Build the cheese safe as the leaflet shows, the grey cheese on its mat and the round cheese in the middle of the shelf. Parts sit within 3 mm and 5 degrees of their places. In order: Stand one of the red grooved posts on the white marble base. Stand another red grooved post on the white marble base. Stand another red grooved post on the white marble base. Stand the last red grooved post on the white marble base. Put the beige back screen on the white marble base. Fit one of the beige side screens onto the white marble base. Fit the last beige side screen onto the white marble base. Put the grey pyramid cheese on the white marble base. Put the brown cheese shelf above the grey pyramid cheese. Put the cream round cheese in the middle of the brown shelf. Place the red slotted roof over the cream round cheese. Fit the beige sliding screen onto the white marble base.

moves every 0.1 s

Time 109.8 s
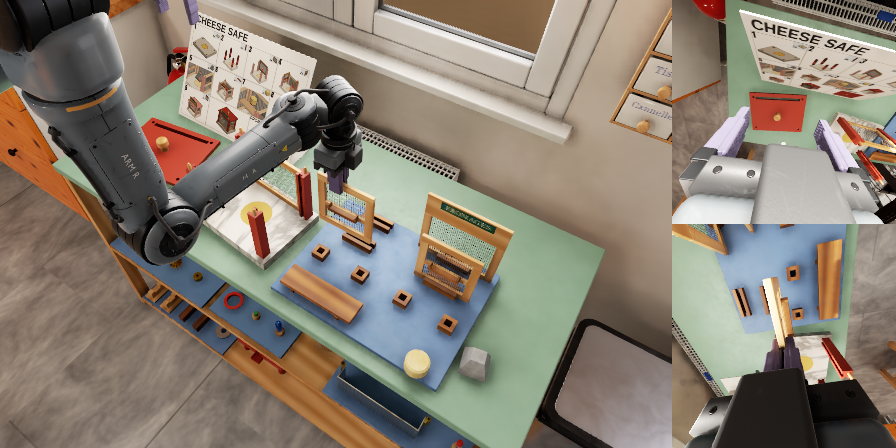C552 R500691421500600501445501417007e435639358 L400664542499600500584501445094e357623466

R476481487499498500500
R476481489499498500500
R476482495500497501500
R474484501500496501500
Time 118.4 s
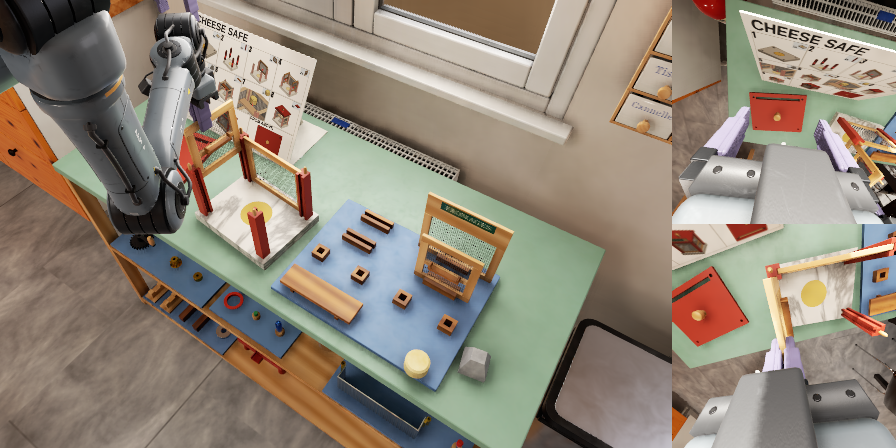C552 R426681458500600500577500436007e430639368 L400664542499600500584501445094e357623466

R500506500
R500506501
R500505501
R500504500
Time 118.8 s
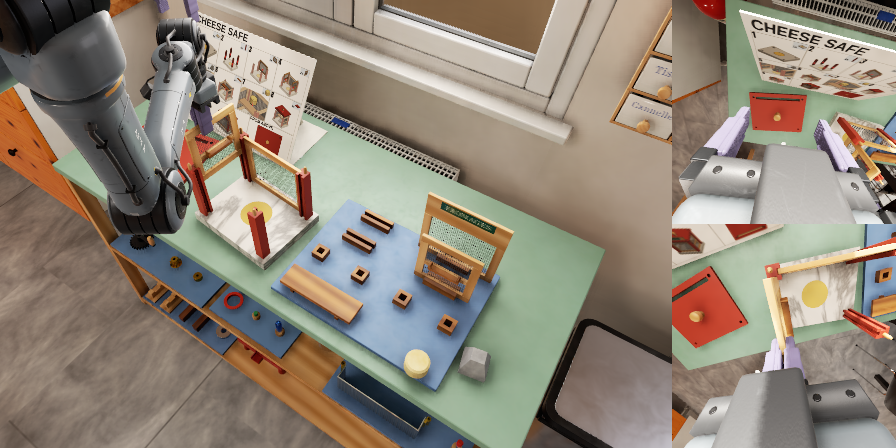C552 R426684458500600500577500436007e430639368 L400664542499600500584501445094e357623466

R500505500
R500506500
R500505500
R500505499
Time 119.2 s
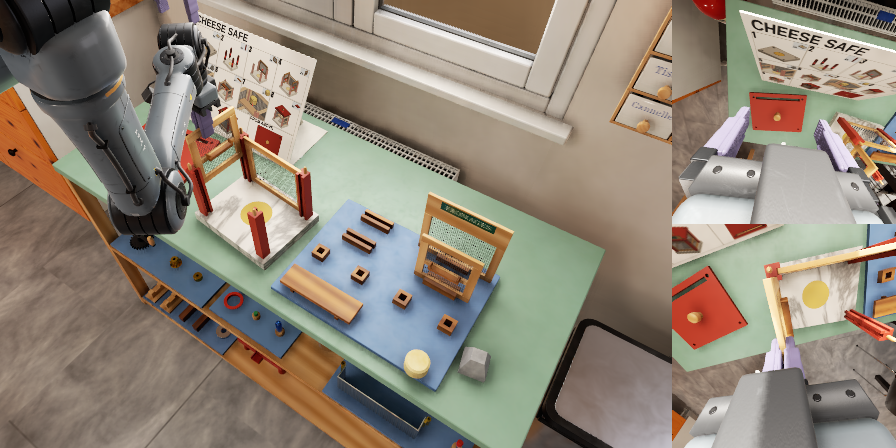C552 R426686458500600500577500436007e430639367 L400664542499600500584501445094e357623466

R500505499
R500506500
R500506500
R500506500
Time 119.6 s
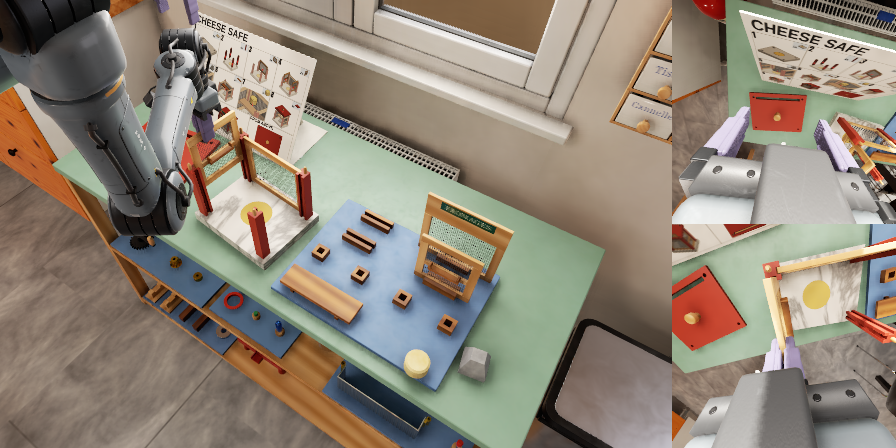C552 R426688458500600500577500436007e430639367 L400664542499600500584501445094e357623466

R500505500
R500505501
R500505501
R500505500
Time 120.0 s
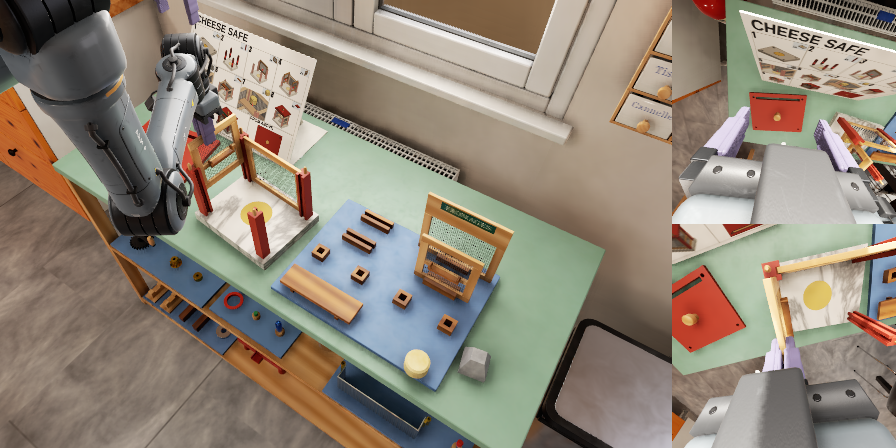C552 R426691458500600500577500436007e430639367 L400664542499600500584501445094e357623466

R500505500
R500505500
R500504500
R500505500
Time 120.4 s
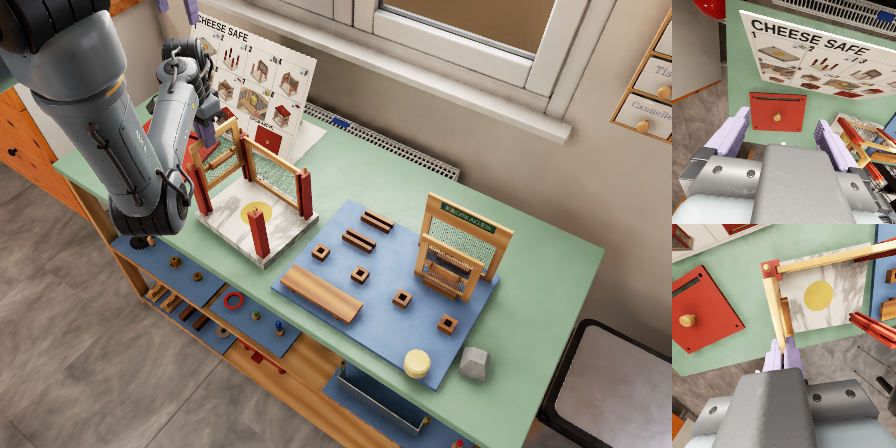C552 R426693458500600500577500436007e431639367 L400664542499600500584501445094e357623466

R500506500
R500505499
R501505499
R500506500
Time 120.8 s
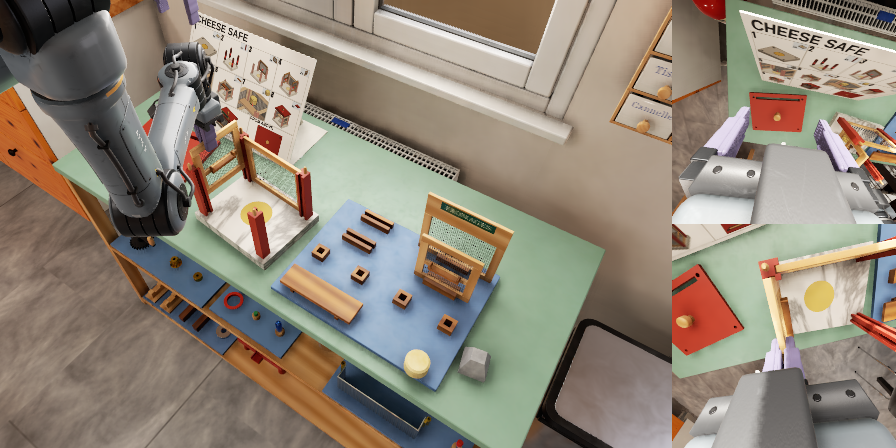C552 R426695458500600500577500436007e431639367 L400664542499600500584501445094e357623466

R500506500
R499505500
R500505500
R500505500
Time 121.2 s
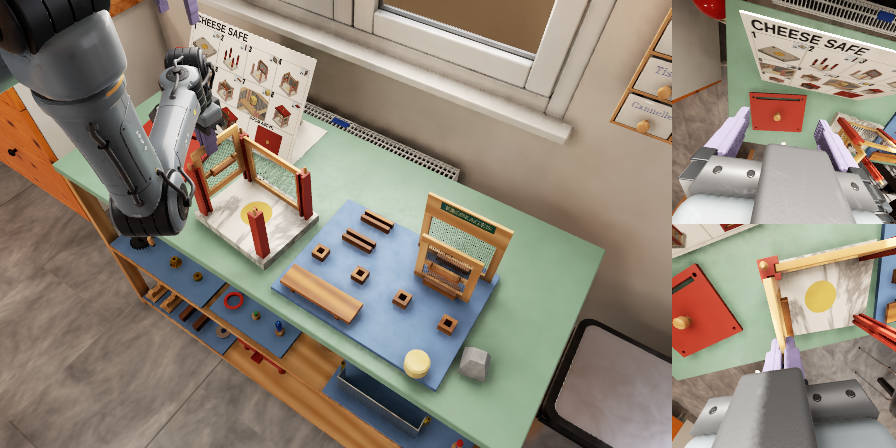C552 R426698457500600500577500436007e431639367 L400664542499600500584501445094e357623466

R501505500
R501505500
R501505500
R500505500
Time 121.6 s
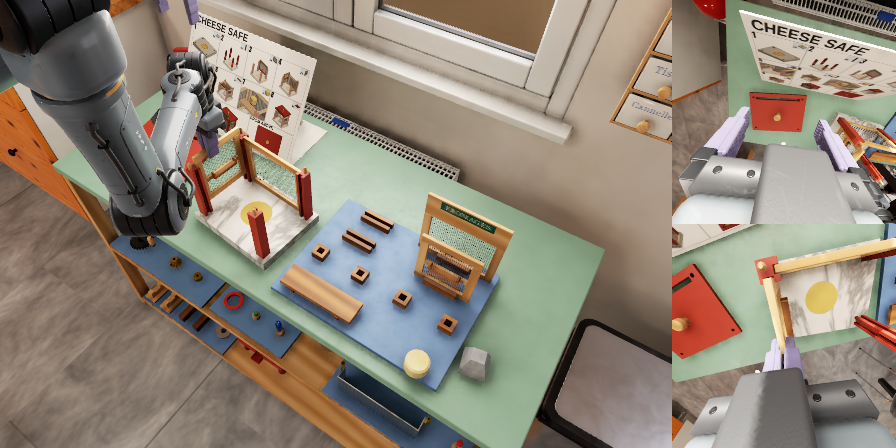C552 R426701458500600500577500436007e431639367 L400664542499600500584501445094e357623466

R499505500
R499505501
R499505501
R500505500
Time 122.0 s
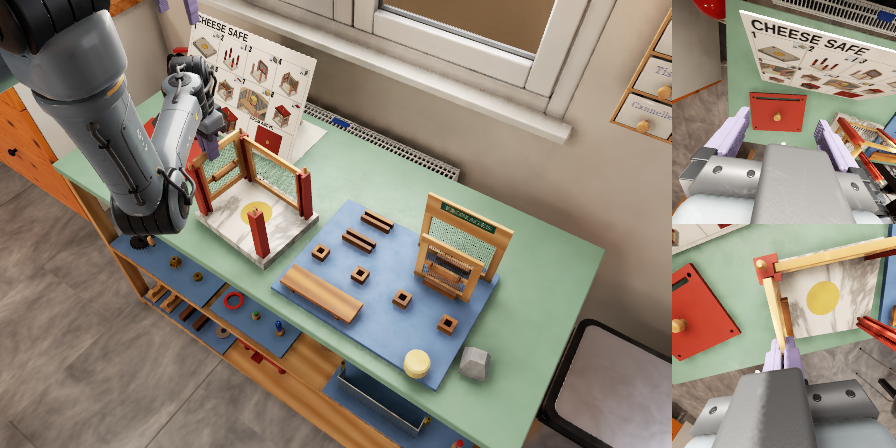C552 R426703458500600500577500436007e431639368 L400664542499600500584501445094e357623466

R501505500
R501506500
R501506501
R500506500
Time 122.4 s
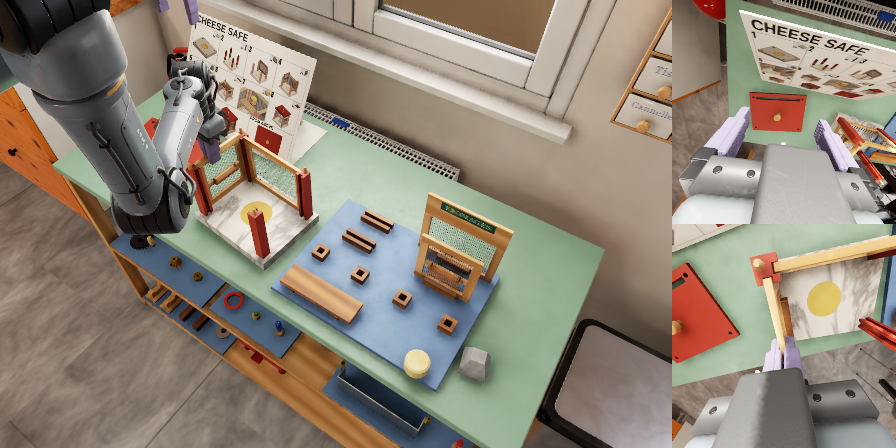C552 R426706458500600500577500436007e431639368 L400664542499600500584501445094e357623466

R500505500
R500505499
R500504500
R500504500
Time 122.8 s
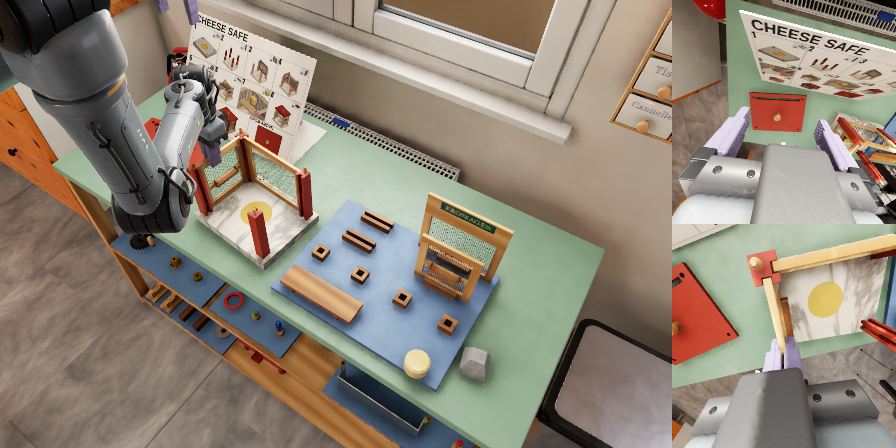C552 R426708458500600500577500436007e431639368 L400664542499600500584501445094e357623466

hold
R500500500
hold
hold
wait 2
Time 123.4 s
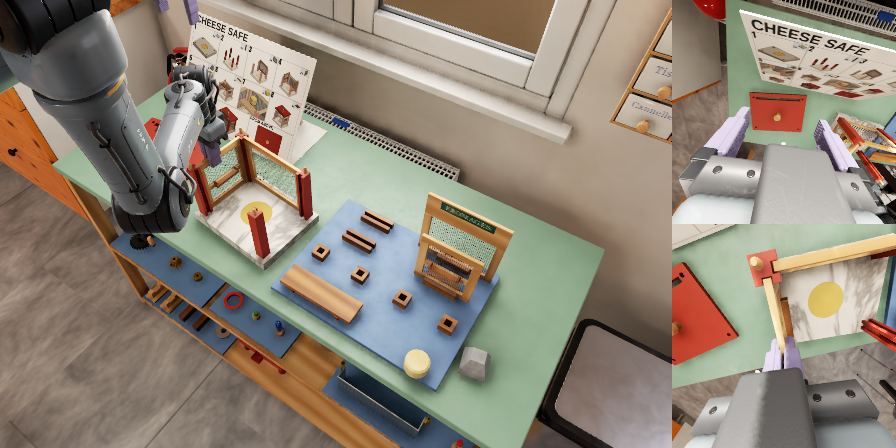C552 R426708458500600500577500436007e431639368 L400664542499600500584501445094e357623466

hold
R500500500500500500525
hold
hold
hold
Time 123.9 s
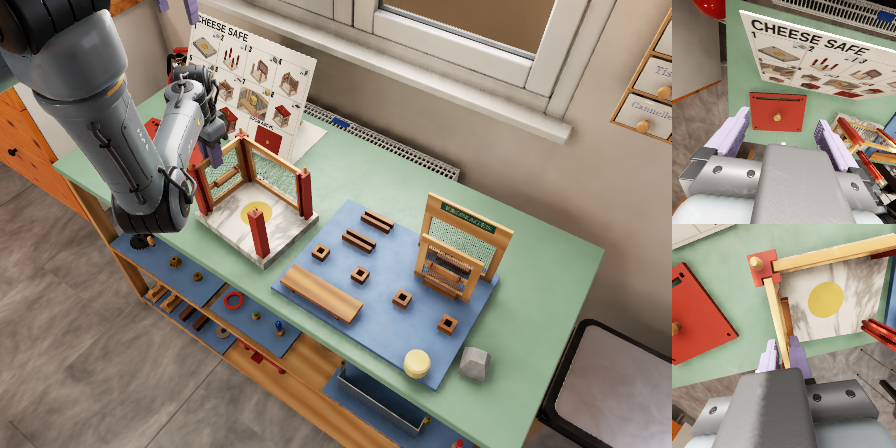C552 R426708458500600500577500436025e431639368 L400664542499600500584501445094e357623466

hold
hold
hold
hold
R500493500
